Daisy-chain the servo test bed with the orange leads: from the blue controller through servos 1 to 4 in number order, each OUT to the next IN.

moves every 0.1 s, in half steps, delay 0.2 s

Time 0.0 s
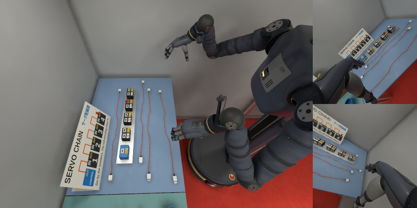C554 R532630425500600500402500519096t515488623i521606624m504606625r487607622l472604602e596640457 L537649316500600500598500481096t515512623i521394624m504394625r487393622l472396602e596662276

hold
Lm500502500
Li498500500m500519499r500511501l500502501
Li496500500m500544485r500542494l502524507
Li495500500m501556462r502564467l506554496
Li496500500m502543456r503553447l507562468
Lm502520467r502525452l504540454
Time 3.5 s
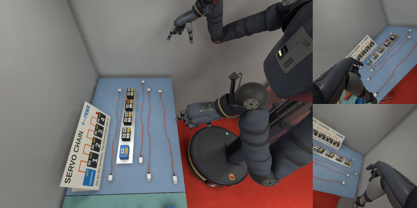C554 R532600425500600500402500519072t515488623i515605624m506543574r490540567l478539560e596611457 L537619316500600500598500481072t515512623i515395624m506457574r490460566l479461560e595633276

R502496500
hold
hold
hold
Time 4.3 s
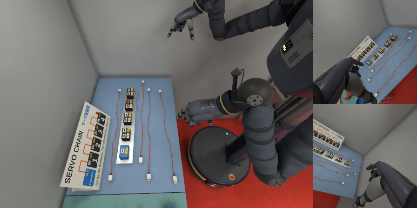C554 R532599425500600500402500519072t515488623i515605624m506543574r490540567l478539560e597609457 L537617316500600500598500481072t515512623i515395624m506457574r490460566l479461560e596630276

R479564480517470502500e527540475 L500500500
R478584474523462503500e537550467
R482598473528458504500e549556462
R487602470532454507500e556556458
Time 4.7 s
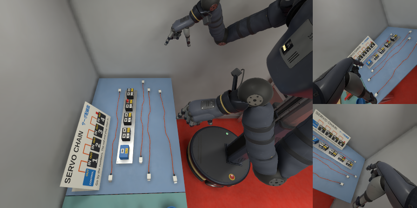C554 R528612421498599512400498498072t515488623i515605624m506543574r490540567l478539560e602617452 L536617316500600500598500481072t515512623i515395624m506457574r490460566l479461560e596630276

R493596471532456507500e558550460
R500582473530462507500e553542463
R503564479526468506500e545532471
R503540487517480504500e528518481
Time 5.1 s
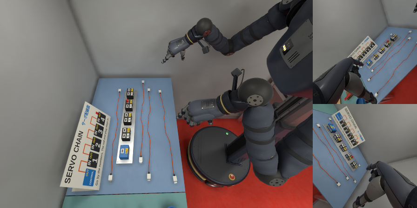C554 R526632416486593533406499465072t515488623i515605624m506543574r490540567l478539560e614628443 L537618316500600500598500481072t515512623i515395624m506457574r490460566l479461560e596630276

R501518494507492503500e512508491
R501506498500498500500
hold
hold
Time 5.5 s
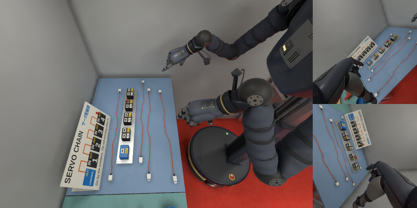C554 R526638414481590539410500457072t515488623i515605624m506543574r490540567l478539560e617630441 L537618316500600500598500481072t515512623i515395624m506457574r490460566l479461560e596631276

hold
R500498500 B505500493
B515500478
R497502503 B526499460
L489504507 B534498448
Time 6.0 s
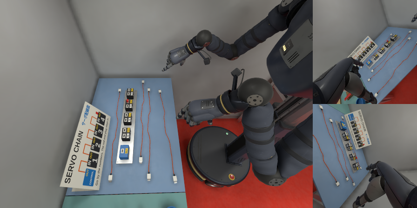C554 R526637416482590539409500458072t515488623i515605624m506543574r490540567l478539560e617630442 L535617318500600500598500479072t515512623i515395624m506457574r490460566l479461560e591631278

B537498445
L497500507 B534499451
B526499464
R507494496 L509496494 B513500481
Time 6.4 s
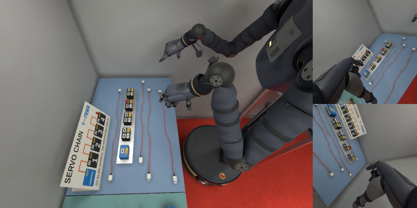C554 R522638439489591541404500473072t515488623i515605624m506543574r490540567l478539560e617630451 L515618341500600500593500464072t515512623i515395624m506457574r490460566l479461560e565631293

R507494494 B505500500
L508496490 B505500515
B510500529
R494504499 B515500541
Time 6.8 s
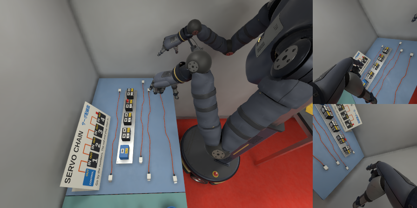C554 R521638446490591541403500477072t515488623i515605624m506543574r490540567l478539560e614630453 L510617348500600500592500461072t515512623i515395624m506457574r490460566l479461560e560631295

R490504500 L492504502 B520501552
B524501561
R499498496 L501500496 B526502567
B528502572
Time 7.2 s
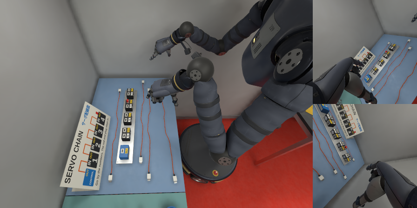C554 R506638435485591540406500466072t515488623i515605624m506543574r490540567l478539560e599630452 L507617337500600500596500471072t515512623i515395624m506457574r490460566l479461560e562631290

B529502573
B529502572
R500502500500498500500 B527502571
B525502565
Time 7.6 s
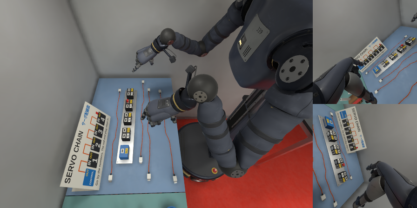C554 R478638406476591535417500444072t515488623i515605624m506543574r490540567l478539560e561630445 L503617311500600500600500495072t515512623i515395624m506457574r490460566l479461560e569631279

R504498499 B523501557
B519501548
B515501538
B510501525
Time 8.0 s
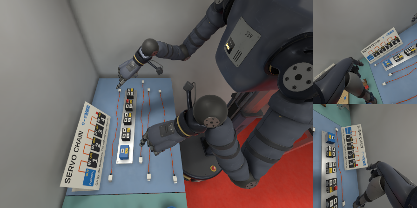C554 R463638382470591530429500430072t515488623i515605624m506543574r490540567l478539560e541630437 L504617293500600500599500513072t515512623i515395624m506457574r490460566l479461560e574631274

R501498504 L501498504 B505500511
R503498505500502500500 L501498504
hold
hold
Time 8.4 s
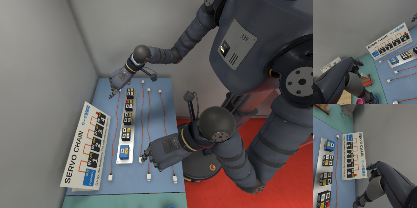C554 R457638370468591528435500424072t515488623i515605624m506543574r490540567l478539560e531630431 L506618285500600500598500521072t515512623i515395624m506457574r490460566l479461560e577631271

hold
hold
R505514521502506500500t500505501i500489501 L492522510496502499500t500495501i500511501
R513528546502514501500t500512501i500483501 L485548522489504498500t500488501i500517501
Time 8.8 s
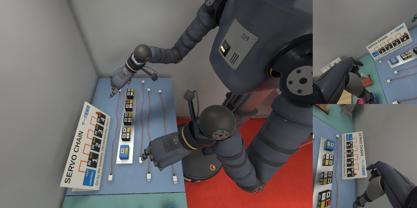C554 R458638371468591528434500425072t515488623i515605624m506543574r490540567l478539560e531630431 L506617285500600500598500521072t515512623i515395624m506457574r490460566l479461560e577631271

R518538568503520503500i500484501 L477568532485504499500i500516501
R521546581505524503500t500513500i500487500 L472580537484506500500t500487500i500513500
R522552585505526503500t500513500i500486500 L470586538481506498500t500487500i500514500
R521552583505526503500t500514500i500487500 L470588538481506498500t500486500i500513500
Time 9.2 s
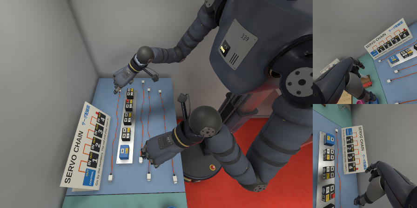C554 R461644382471590534426501433052t515499624i515589625m506543574r490540567l478539560e541632440 L502629290501600492598500518052t515501624i515411625m506457574r490460566l479461560e582632274

R521550583506526501500t500513500i500488500 L470590538481506498500t500487500i500512500
R522550585506526501500t500511500i500496500 L470590538481506498500t500489500i500504500
R522552585507526503500t500510500i500496500 L468588538482506500500t500490500i500504500
R522552585507526503500t500501500i499500500 L468588538482506500500t500499500i499500500
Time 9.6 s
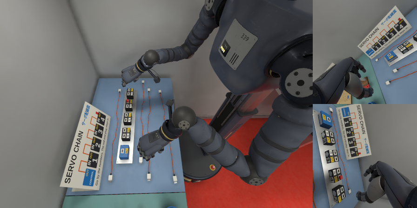C554 R466656402477588542414502449029t515515624i515573625m506543574r490540567l478539560e555632449 L495649297503597477599500514029t515485624i515427625m506457574r490460566l479461560e583635279

R521550583505526503500t500505499i500490498m500500499r500500498l501500499 L470588538482506500500t500495499i500510498m500500499r500500499l500500499
R521552583505526503500t500501500i500498500m500500501r500500499 L469588536481506498500t500499500i500502500m500500501r500499500
R521552583507526503500t500504500i500498500m500500501 L471590533483506498500t500496500i500502500m500500501
R521552583507524503500t500504500i500498500m500500501 L474592531485506499500t500496500i500502500m500500501e476502528
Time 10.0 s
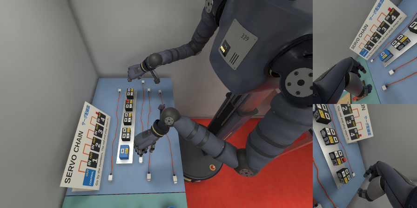C554 R470666418484586548406502465023t515520624i515571625m506543574r490540566l478539560e564631453 L489666304503593464600501510022t515480624i515429625m506457574r490460566l479461560e581636285

R520560577505524503500t501516496i502484496m500500498r500501498l500501498 L481596525488506501500t501484496i502516496m500500498r500500498l501499498
R518570570505522503500t500503500i500497500m500501500r500500501l500500501 L486592518490504500500t500497500i500503500m500499500r500501500l501500500
R515580556504520501500t501510498i501492498m500500498r500501499l500500499 L489572513t499502501i499495501
R512584544504516501500t499492502i498510502m500500501r500500502l500500501 L494548508498502500500t499508502m500500501r500500501
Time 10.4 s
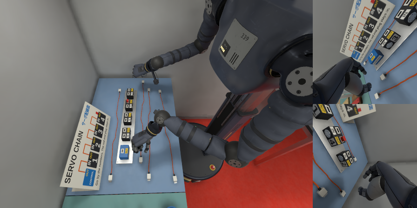C554 R475678437492584554401501484012t515527624i516565624m506543574r490540565l479539559e573629455 L484686310502588453600500505012t515473624i516435624m506457574r490459566l478461559e576637292

R507568529502510501500m500500501r500500501e498508484 L497524503l500500501
R504544518502506501500l500500501e494506491
R502520508
R502506501
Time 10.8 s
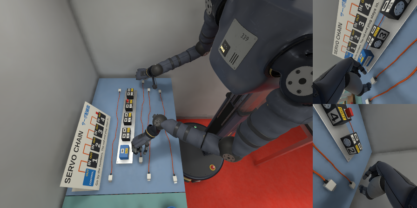C554 R478696448498582557400500496015t515526624i515567625m506543574r490540566l478539559e574631450 L482698312502587450600500503017t515476624i515431625m506457574r490460566l479461559e573637296

hold
hold
R501510504 L501510494
R502520508500498500500 L504520489498500500500
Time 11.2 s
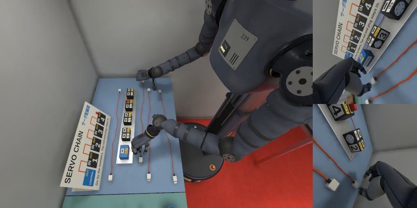C554 R479698449499582558400500497017t515524624i515569625m506544574r490540566l478539560e574631450 L482698312502587450600500503017t515476624i515431625m506457574r490460566l479461560e573637296

R503524512 L503524485
R503526512498498500500 L503528487
R504530507498498500500 L502530489
R503528505 L501528494
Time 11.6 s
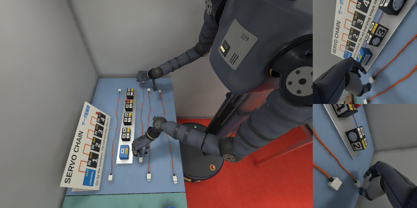C554 R479702450498582558400500496017t515524624i515569625m506544574r490540566l478539560e574631450 L482701310502586450600500503017t515476624i515431625m506457574r490460566l479461560e573637296

R500522502 L500522498
R498514500 L500514500
R500506500
hold
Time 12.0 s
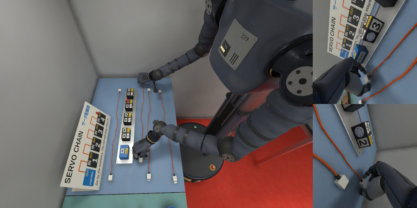C554 R479708452497582557400500495017t515524624i515569625m506544574r490540566l478539560e574632449 L483708308502586450600500503017t515476624i515431625m506457574r490460566l479461560e572637296

hold
Rt501500500
Rt501504500i500497500 Lt501496500i500503500
Ri500496500 Lt501495500i500504500
R499500502t501504500
Rt501504500i500496500 Lt500496500i500505500
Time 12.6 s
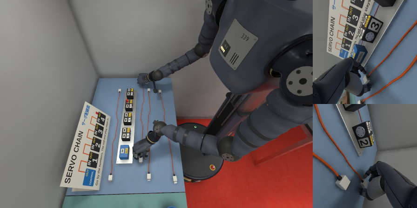C554 R479708451497582557400500495016t514525624i515568625m506544574r490540566l478539560e573632449 L483708309502586450600500503016t514475624i515431625m506457574r490460566l479461560e572637297

Rt501504500i501496500 Lt500496500i500505500
Rt501504500i501496500 Lt501496500
Rt501504500i501495500 Lt501496500i501506500
Rt500504500 Lt501496500i501506500
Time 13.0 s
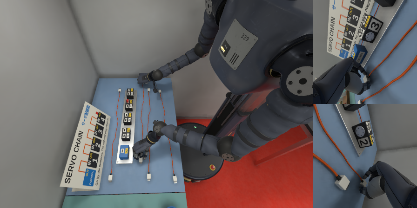C554 R479708452497582557400500495010t515530624i515565625m506543574r490540566l478539560e573632449 L482708309501586450600500503009t514470624i515435626m506457574r490460566l479461560e572637296

Rt500494500i499505500 Lt500505500i500496499
Rt500491500i499507499 Lt500509500i500493499
Rt500490499i499508499 Lt500510500i500492499
Rt501492500i500507500 Lt501509500i500493500
